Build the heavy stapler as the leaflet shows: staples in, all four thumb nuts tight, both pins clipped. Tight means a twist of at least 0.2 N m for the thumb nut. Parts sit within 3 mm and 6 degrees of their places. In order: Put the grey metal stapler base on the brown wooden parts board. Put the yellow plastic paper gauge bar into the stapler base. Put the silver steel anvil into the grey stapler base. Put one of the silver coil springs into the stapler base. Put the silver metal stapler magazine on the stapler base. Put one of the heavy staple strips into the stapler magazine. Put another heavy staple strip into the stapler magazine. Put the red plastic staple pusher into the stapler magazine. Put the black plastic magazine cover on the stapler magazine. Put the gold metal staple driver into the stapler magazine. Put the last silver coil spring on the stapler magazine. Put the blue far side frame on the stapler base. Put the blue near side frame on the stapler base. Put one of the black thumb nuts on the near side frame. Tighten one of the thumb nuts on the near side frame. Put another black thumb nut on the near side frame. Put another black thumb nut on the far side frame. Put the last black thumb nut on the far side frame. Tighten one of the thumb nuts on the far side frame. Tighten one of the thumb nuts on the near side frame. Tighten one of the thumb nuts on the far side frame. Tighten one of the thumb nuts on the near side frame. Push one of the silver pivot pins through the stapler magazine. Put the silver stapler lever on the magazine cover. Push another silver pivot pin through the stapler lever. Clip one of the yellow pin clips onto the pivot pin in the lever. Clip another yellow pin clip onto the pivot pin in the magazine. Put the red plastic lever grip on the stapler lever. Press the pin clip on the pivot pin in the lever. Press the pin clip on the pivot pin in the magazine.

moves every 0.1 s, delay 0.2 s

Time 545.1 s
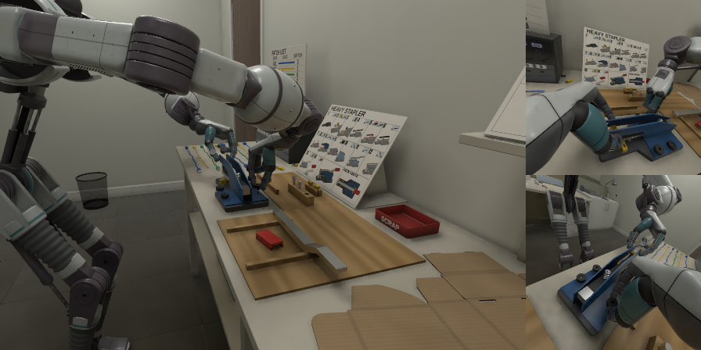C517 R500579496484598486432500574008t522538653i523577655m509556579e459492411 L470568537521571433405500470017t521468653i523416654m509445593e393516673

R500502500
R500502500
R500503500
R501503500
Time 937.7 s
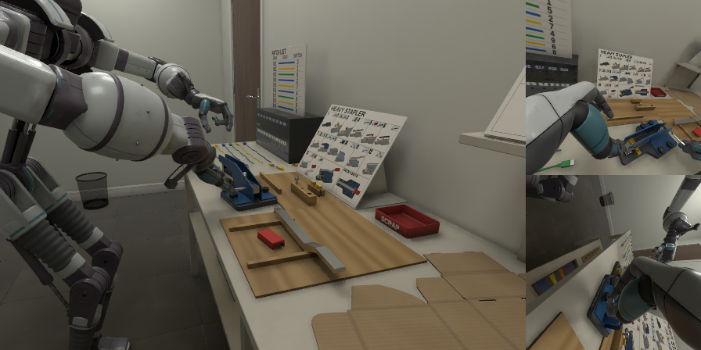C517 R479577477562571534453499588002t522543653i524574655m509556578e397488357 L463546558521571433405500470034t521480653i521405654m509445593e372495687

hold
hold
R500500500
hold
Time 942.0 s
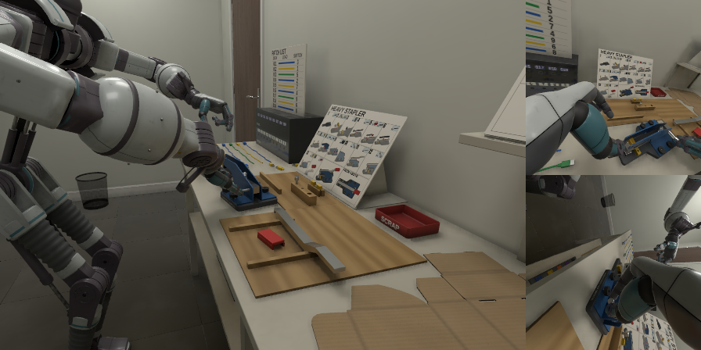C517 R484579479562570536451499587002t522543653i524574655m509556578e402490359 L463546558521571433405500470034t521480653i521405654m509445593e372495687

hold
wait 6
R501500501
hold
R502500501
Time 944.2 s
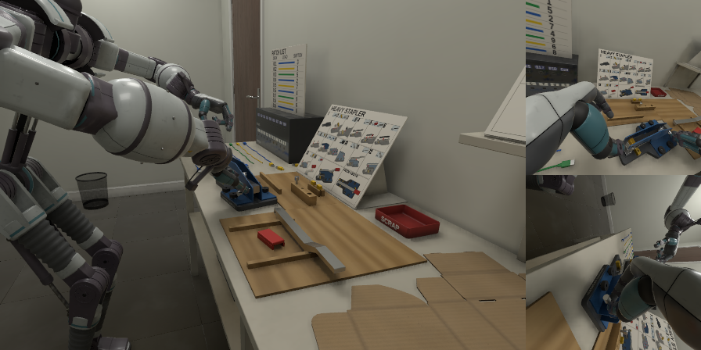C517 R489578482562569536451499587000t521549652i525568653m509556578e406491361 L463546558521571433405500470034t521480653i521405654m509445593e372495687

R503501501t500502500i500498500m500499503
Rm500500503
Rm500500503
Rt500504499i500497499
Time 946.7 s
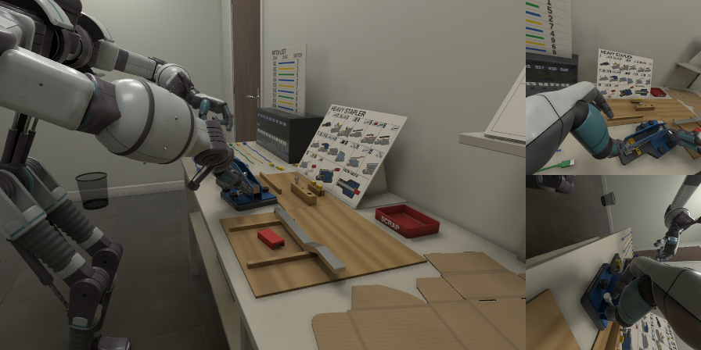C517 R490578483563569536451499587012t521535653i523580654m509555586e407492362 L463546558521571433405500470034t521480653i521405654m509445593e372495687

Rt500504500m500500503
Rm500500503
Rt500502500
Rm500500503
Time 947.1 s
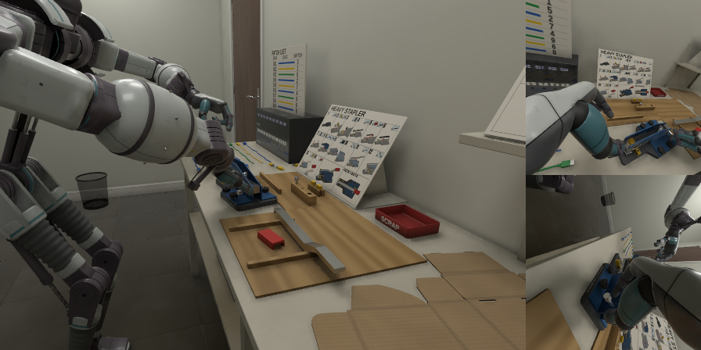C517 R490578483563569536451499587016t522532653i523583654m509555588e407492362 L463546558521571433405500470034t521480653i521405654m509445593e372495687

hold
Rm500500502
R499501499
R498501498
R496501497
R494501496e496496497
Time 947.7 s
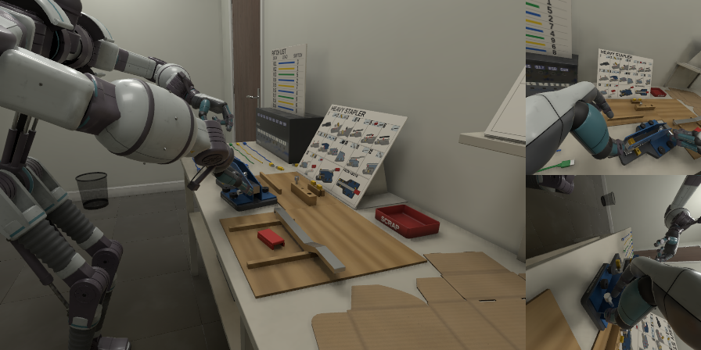C517 R489579482562569536451499587015t522534653i523583654m509555592e407492362 L463546558521571433405500470034t521480653i521405654m509445593e372495687

R493502496
R494502496
R495502496
R496502496
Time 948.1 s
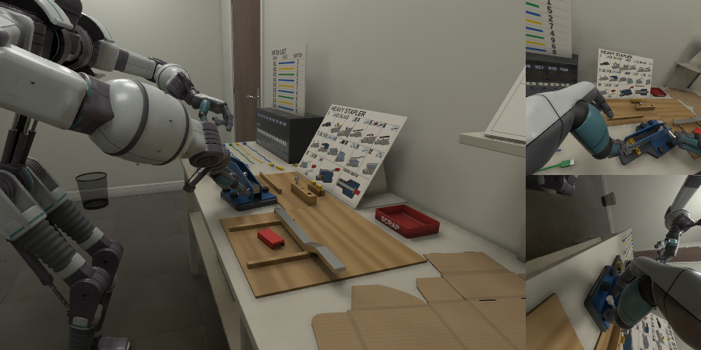C517 R487579481563569536451499587015t522534653i523583654m509555592e405491361 L463546558521571433405500470034t521480653i521405654m509445593e372496687

R496502497
hold
R499501499
hold
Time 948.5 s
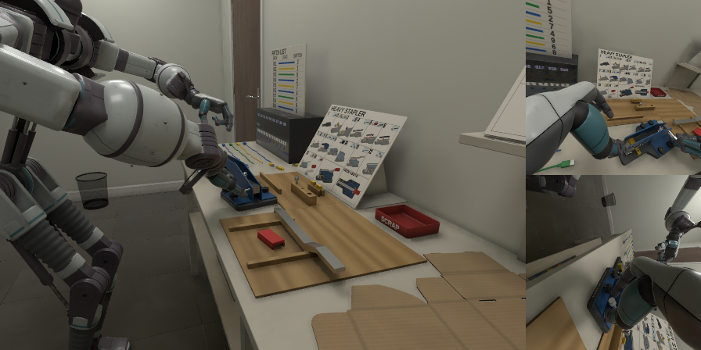C517 R485580480563569536451499587015t522534653i523583654m509555592e403491360 L463546558521571433405500470034t521480653i521405654m509445593e372496687

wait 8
R499499501
hold
R499499501
hold
hold
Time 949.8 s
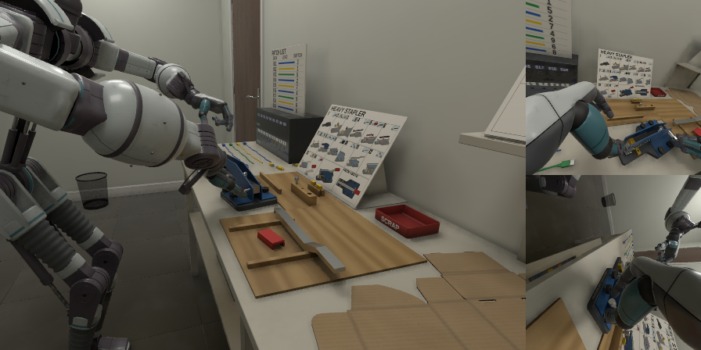C517 R485580480563569536451499587015t522534653i523583654m509555592e403491360 L463546558521571433405500470034t521480653i521405654m509445593e372496687

hold
Rt500503500i500498500
Rt500504500i500497500
Ri500497500
Rt499503500i500496500
Rt499503500i500496500
Rt500503500
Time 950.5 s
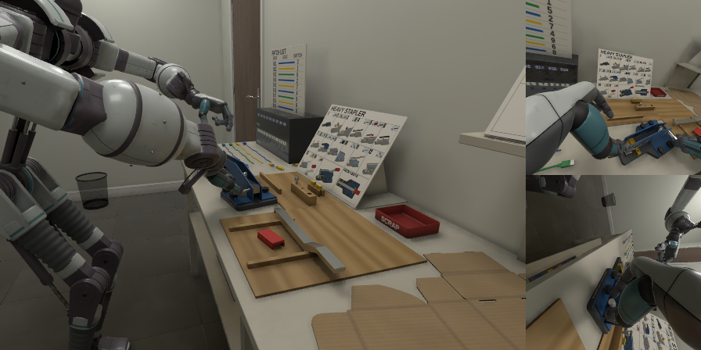C517 R485580480563569536451499587010t522537653i523580655m509555592e403491360 L463546558521571433405500470034t521480653i521405654m509445593e372496687

Rt500503500i500496500
Rt500503500i500496500
Rt500503500
Rt500504500i500501500
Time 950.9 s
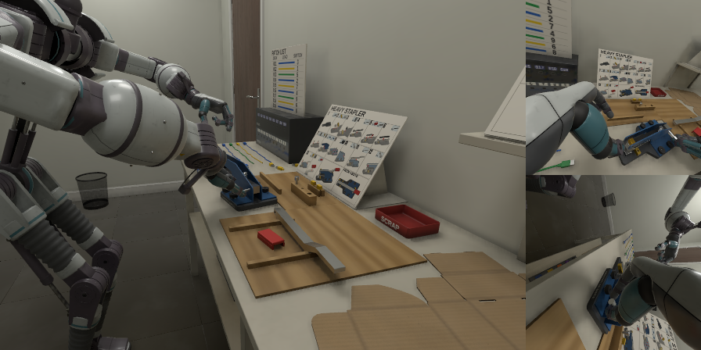C517 R485580480563569536451499587005t521540653i524576655m509555592e403491360 L463546558521571433405500470034t521480653i521405654m509445593e372496687

Rt500502499i500497499
Rt501506498i501493498m500499497
Rt501508497i502488496m500499496
Ri502490497
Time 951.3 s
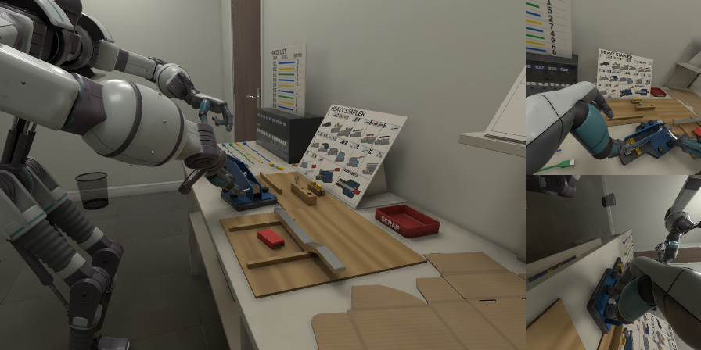C517 R485580480563569536451499587002t521542653i524576655m509555592e403491360 L463546558521571433405500470034t521480653i521405654m509445593e372496687

Rm500500496
Rt501509498m500500496
R499499500m500500496
R499498501m500500496
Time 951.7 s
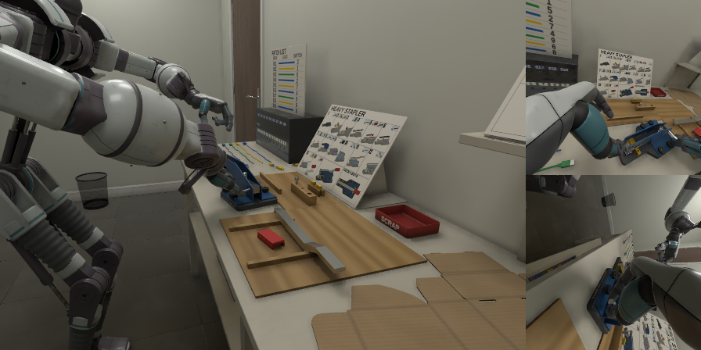C517 R485580480563569536451499587001t521542653i524573654m509554588e403491360 L463546558521571433405500470034t521480653i521405654m509445593e372496687

R499497502
R499497502m500500496
hold
R500499501
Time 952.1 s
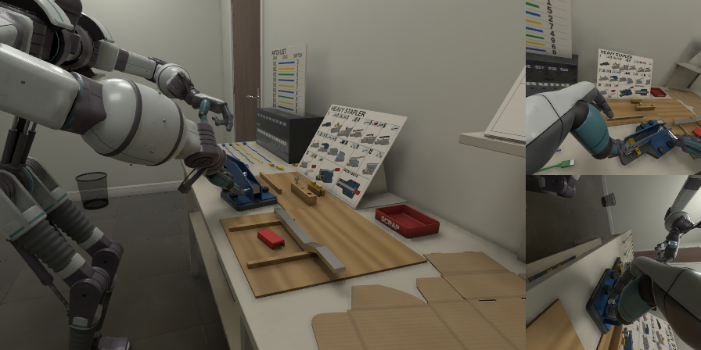C517 R485579480563569536451499587001t522543653i525573654m509554583e403490360 L463546558521571433405500470034t521480653i521405654m509445593e372496687

Rm500501498
R501499501
R501500501
hold
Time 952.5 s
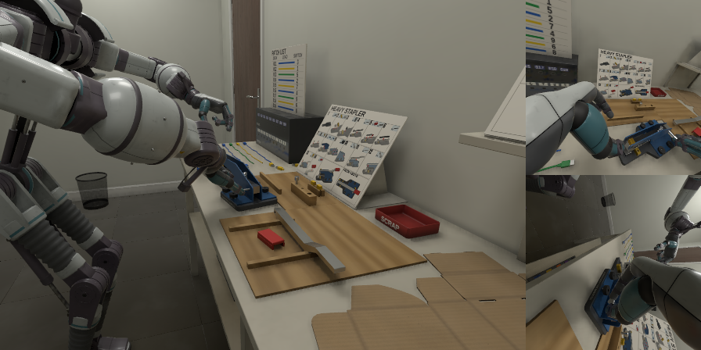C517 R485579480563569536451499587001t522542653i524573654m509554580e403490360 L463546558521571433405500470034t521480653i521405654m509445593e372496687

R500501501
R501501501
hold
R502501500
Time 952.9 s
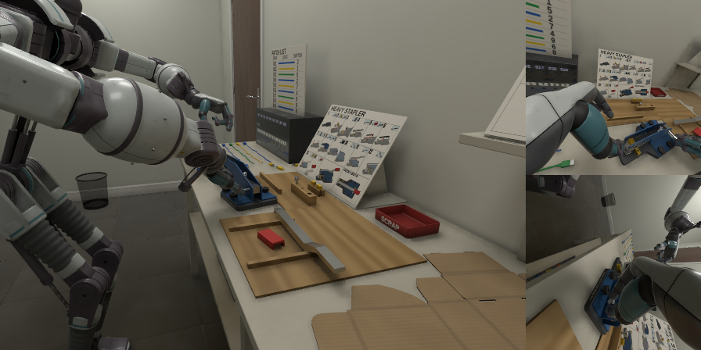C517 R485579481563569536451499587001t522542653i525573654m509555579e403490360 L463546558521571433405500470034t521480653i521405654m509445593e372496687

hold
R502500500
R502499500
hold
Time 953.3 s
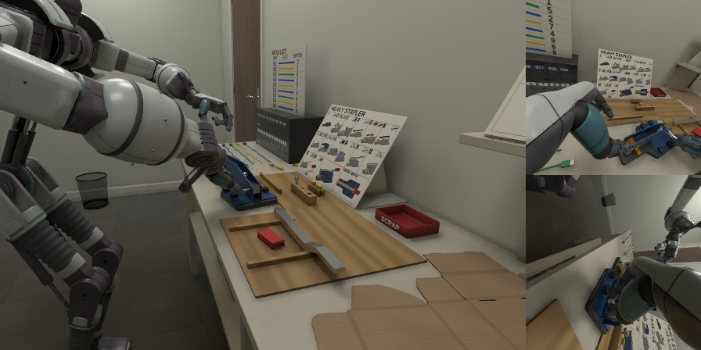C517 R485579480563569536451499587001t523543653i525573654m509555579e403491360 L463546558521571433405500470034t521480653i521405654m509445593e372496687

R502499501
hold
hold
R502500502
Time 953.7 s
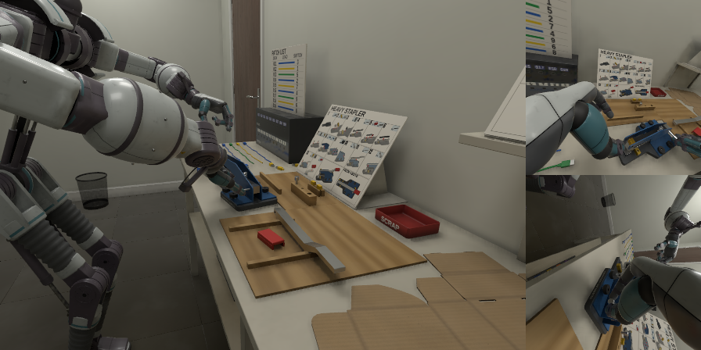C517 R485579480562569536451499587001t523543653i525573654m509555579e403491360 L463546558521571433405500470034t521480653i521405654m509445593e372496687

hold
hold
hold
hold
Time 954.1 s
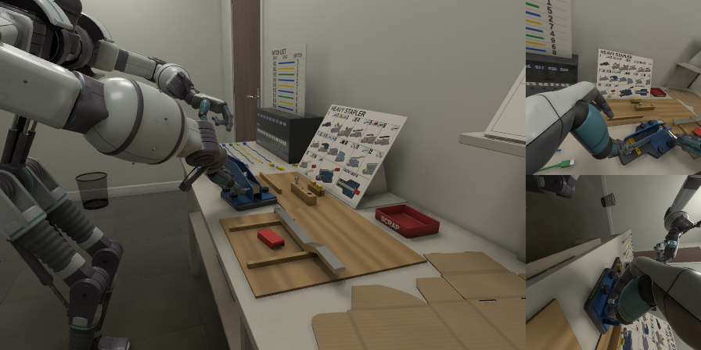C517 R485578481562569536451499587001t523542653i525573654m509555579e404490360 L463546558521571433405500470034t521480653i521405654m509445593e372496687

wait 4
R502501501
hold
hold
R502501501
Rt498509497m500501499
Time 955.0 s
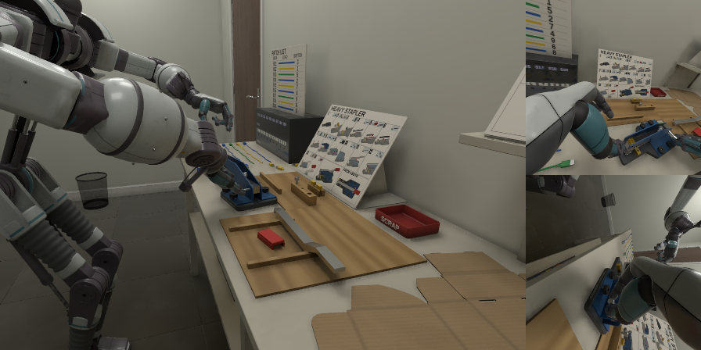C517 R485579481562569536451499587001t523542653i525573654m509555579e404491360 L463546558521571433405500470034t521480653i521405654m509445593e372496687

R503502500
hold
hold
hold
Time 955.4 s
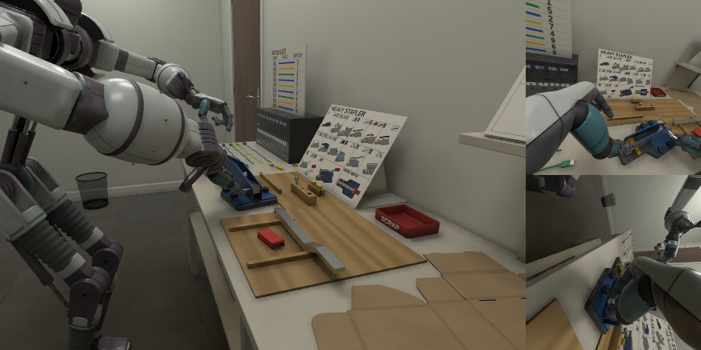C517 R485579480562569536451499587002t522543653i525573654m509556578e404491360 L463546558521571433405500470034t521480653i521405654m509445593e372496687

R500501499
hold
R500501499
hold
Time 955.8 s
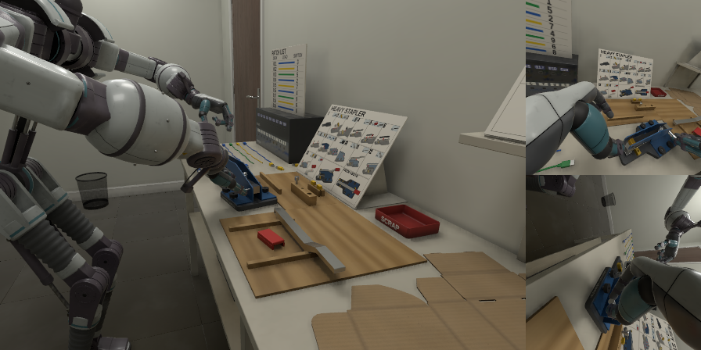C517 R486579480563569536451499587002t521543653i525574655m509556578e404491360 L463546558521571433405500470034t521480653i521405654m509445593e372496687

Rt502508498
hold
hold
hold
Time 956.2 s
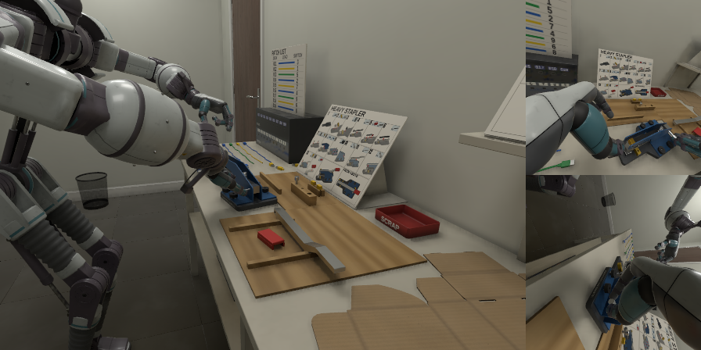C517 R486580480563569536451499587002t521543653i525574655m509556578e404491360 L463546558521571433405500470034t521480653i521405654m509445593e372496687

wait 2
R501500501
R501499501
R502499501
R502499501
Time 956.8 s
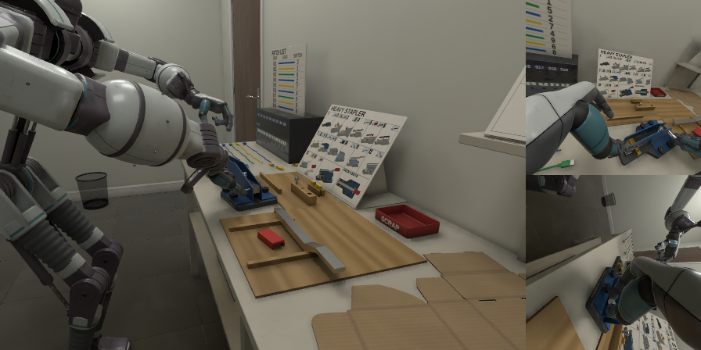C517 R486580480563569536451499587002t521543653i525573654m509556578e404491360 L463546558521571433405500470034t521480653i521405654m509445593e372496687

R502500502
R502500501
R502500501
R502500501
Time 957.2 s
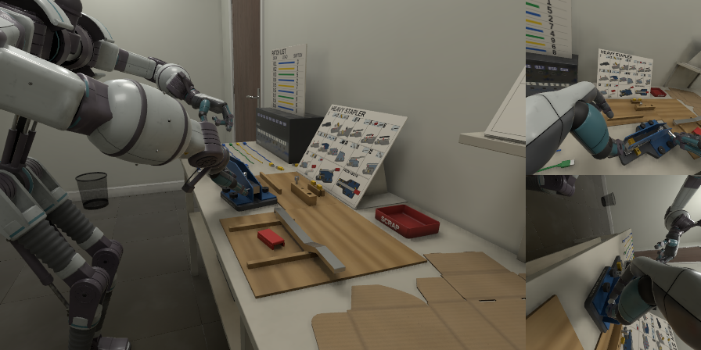C517 R487579481563569536451499587002t521543653i525573654m509556578e405491361 L463546558521571433405500470034t521480653i521405654m509445593e372496687

R502500502
R502500502
R503500502
R503499501
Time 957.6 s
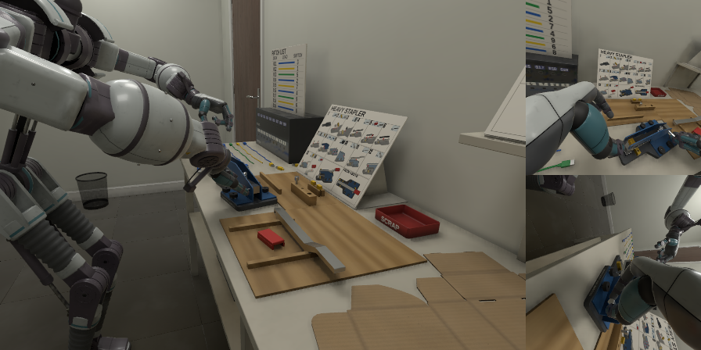C517 R488579481563569536451499587002t521543653i525573654m509556578e405491361 L463546558521571433405500470034t521480653i521405654m509445593e372496687

R502499501
R503500501
R503501501
R503500501
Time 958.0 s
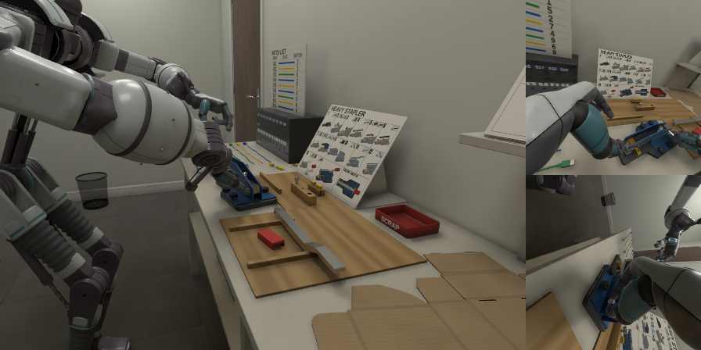C517 R488579482563569536451499587002t522543653i525574655m509556578e406492361 L463546558521571433405500470034t521480653i521405654m509445593e372496687

R502500501
R502500501
hold
R501500501
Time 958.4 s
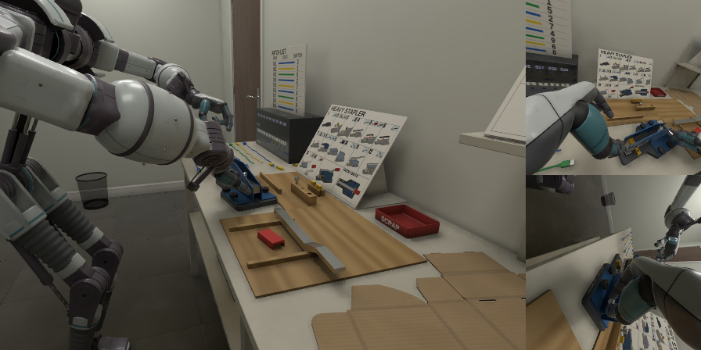C517 R489579482563569536451499587002t522543653i525574655m509556578e407492362 L463546558521571433405500470034t521480653i521405654m509445593e372496687

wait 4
Rt501507498i501493498
Rt500502499i500498499
Rt500499500i500501500
hold
Rt500499500
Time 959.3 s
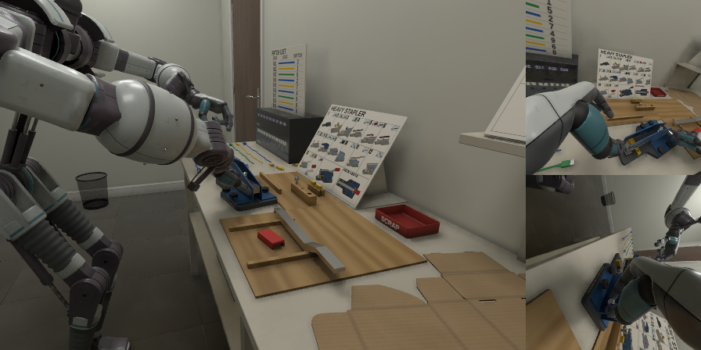C517 R490579483563569536451499587002t522542653i524574655m509556578e407492362 L463546558521571433405500470034t521480653i521405654m509445593e372496687

Rt500498500i500501500
Rt500496500i500503500
Rt499496500
Rt499496500
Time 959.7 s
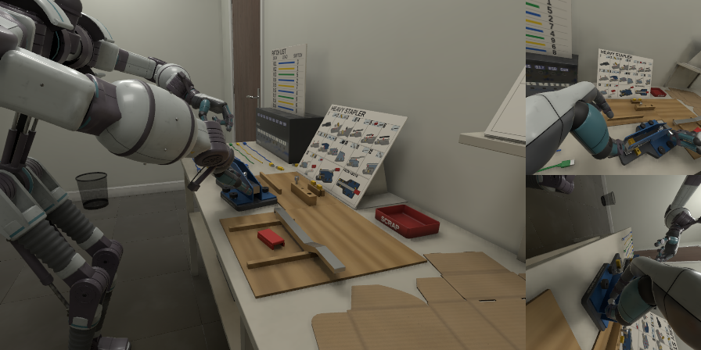C517 R490579483563569536451499587005t523541653i524576655m509556578e407492362 L463546558521571433405500470034t521480653i521405654m509445593e372496687

Ri499501500m500499506
Ri499501500m500497509
Rt500499501i499501500m500499510
Rm500498506
